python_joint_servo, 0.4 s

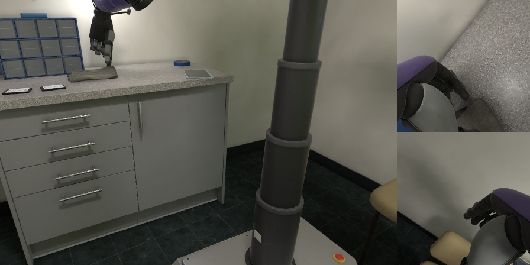R joints 69 5 -66 109 34 -114 77, 660 77 1328, 0 0 -100, 100 0 0, 168, tips 26 -18 216, 37 182 218, 7 183 219, -22 184 213, -49 181 180. L joints -50 24 94 65 45 -75 -14, -366 1082 975, -18 -34 -92, -12 -93 36, 47, tips 26 -31 218, 37 -133 220, 3 -76 130, -18 -70 116, -37 -68 104. Torso joints 760. Camera -663 -636 1231, 43 82 -39, 89 -46 0
right.servo_j([1.209, 0.092, -1.146, 1.901, 0.591, -1.994, 1.345])
right.gripper.move(0.168)
right.move_thumb(0.026, -0.018, 0.216)
right.move_index(0.037, 0.182, 0.218)
right.move_middle(0.007, 0.183, 0.219)
right.move_ring(-0.022, 0.184, 0.213)
right.move_little(-0.049, 0.181, 0.180)
left.servo_j([-0.864, 0.413, 1.643, 1.139, 0.786, -1.310, -0.245])
left.gripper.move(0.047)
left.move_thumb(0.026, -0.031, 0.218)
left.move_index(0.037, -0.133, 0.220)
left.move_middle(0.003, -0.076, 0.130)
left.move_ring(-0.018, -0.070, 0.116)
left.move_little(-0.037, -0.068, 0.104)
torso.move(0.760)

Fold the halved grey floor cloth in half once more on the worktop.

left.servo_j([-0.858, 0.412, 1.637, 1.127, 0.784, -1.298, -0.249])
left.move_index(0.036, -0.133, 0.220)
